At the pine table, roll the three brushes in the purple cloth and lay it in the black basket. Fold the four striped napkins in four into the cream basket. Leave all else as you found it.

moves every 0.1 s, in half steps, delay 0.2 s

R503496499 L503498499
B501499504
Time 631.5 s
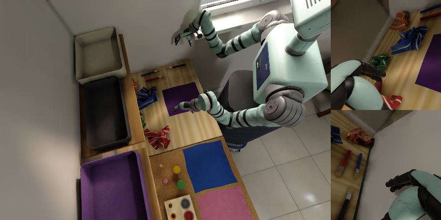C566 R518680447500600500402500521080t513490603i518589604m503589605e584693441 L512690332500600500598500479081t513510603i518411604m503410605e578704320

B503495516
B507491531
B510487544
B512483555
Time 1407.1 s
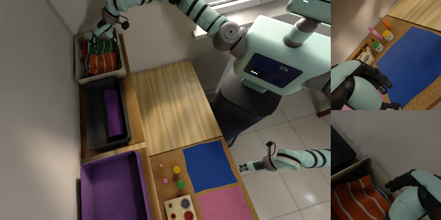C566 R426614379487599495406486470080t513489603i517586605m503589606e505596437 L586705259500600500596500528028t512481604i518440605m503440606e681673271

R541478459500496500500 Lt500519500i500484501m500482500
R539478460 Lt501517500i500484500m500482500
R541480461500496500500 Lt500513498m500486499
R548486457500494500500 Li500493498
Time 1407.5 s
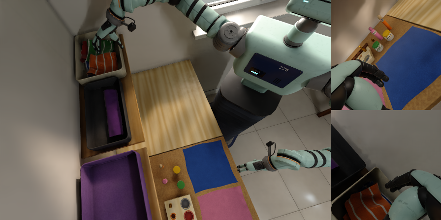C566 R434610371487599495406486468080t513489603i517586605m503589606e503596435 L587705259500600500596500528067t512500605i518421606m503421606e681673271

R557490452500492500500 Lt500503499
R562490449500490500500
R562490449500490500500
R561492451501492498500 Li500499500
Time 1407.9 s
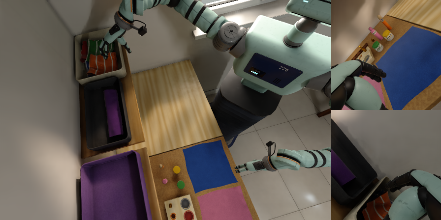C566 R445608360486599495408485464080t513489603i517586605m503589606e502597433 L586705259500600500596500528081t513510603i518412604m503410605e681673271

R561492451499490497500
R560496455498490499500
R559502463500490500500
R558506465501490498500
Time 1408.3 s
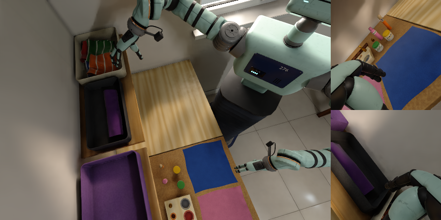C566 R458607349487599494411486457080t513489603i517586605m503589606e498598428 L586705259500600500596500528081t513510603i518410604m503410605e681673271

R558506467501492498500
R556504464500492500500
R551502467498490499500
R532500479
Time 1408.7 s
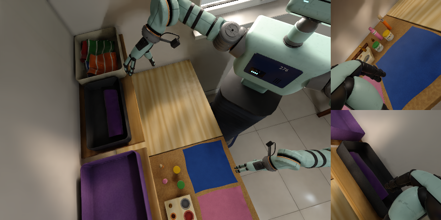C566 R470609341487599493414486452080t513489603i517586605m503589606e496598424 L587705259500600500596500528081t513510603i518411604m503410605e681673271

R513498494
hold
R503498503500500500500
hold
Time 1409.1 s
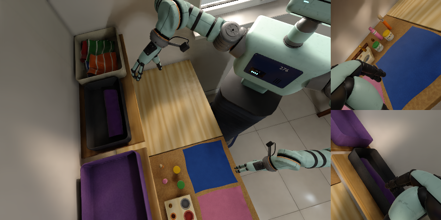C566 R476609337488599492415486449080t513489603i517586605m503589606e494599421 L587705259500600500596500528081t513510603i518411604m503410605e681673271

R501496503
hold
hold
L504498501
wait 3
